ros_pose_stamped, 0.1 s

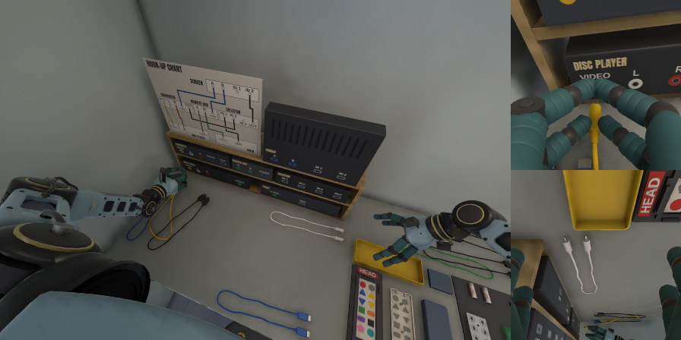R 515 -192 922, -4 50 -87, -100 -8 0, 112, tips 19 -66 131, 19 66 131, -19 66 131, -19 -66 131. L 495 552 861, 94 13 -33, 9 -99 -14, 0, tips 19 4 129, 19 -6 130, -19 -11 130, -19 9 130. Base. Head 26 49. Camera 124 35 1520, 59 29 -75, 43 -90 0
right_pose: {position: {x: 0.5154, y: -0.1923, z: 0.9221}, orientation: {x: -0.710, y: 0.655, z: 0.191, w: 0.174}}
right_gripper: {position: 0.1117}
right_thumb: {thumb_x: 0.0186, thumb_y: -0.0659, thumb_z: 0.1312}
right_index: {index_x: 0.0186, index_y: 0.0657, index_z: 0.1312}
right_middle: {middle_x: -0.0186, middle_y: 0.0657, middle_z: 0.1312}
right_ring: {ring_x: -0.0186, ring_y: -0.0657, ring_z: 0.1312}
left_pose: {position: {x: 0.4950, y: 0.5521, z: 0.8608}, orientation: {x: -0.815, y: 0.002, z: -0.574, w: 0.084}}
left_gripper: {position: 0.0000}
left_thumb: {thumb_x: 0.0188, thumb_y: 0.0037, thumb_z: 0.1289}
left_index: {index_x: 0.0186, index_y: -0.0056, index_z: 0.1299}
left_middle: {middle_x: -0.0186, middle_y: -0.0108, middle_z: 0.1305}
left_ring: {ring_x: -0.0186, ring_y: 0.0093, ring_z: 0.1303}
base: {forward: 0.0000, left: 0.0000, turn_left: 0.000}
head: {pan: 0.449, tilt: 0.850}

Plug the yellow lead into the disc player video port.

right_pose: {position: {x: 0.5154, y: -0.1924, z: 0.9220}, orientation: {x: -0.710, y: 0.655, z: 0.191, w: 0.175}}
left_pose: {position: {x: 0.5060, y: 0.5526, z: 0.8611}, orientation: {x: -0.816, y: 0.002, z: -0.573, w: 0.085}}
left_thumb: {thumb_x: 0.0187, thumb_y: -0.0173, thumb_z: 0.1147}
left_index: {index_x: 0.0186, index_y: 0.0283, index_z: 0.1036}
left_middle: {middle_x: -0.0186, middle_y: 0.0256, middle_z: 0.1049}
left_ring: {ring_x: -0.0186, ring_y: -0.0270, ring_z: 0.1037}
base: {forward: -0.0001, left: 0.0000, turn_left: 0.000}
head: {pan: 0.448, tilt: 0.850}
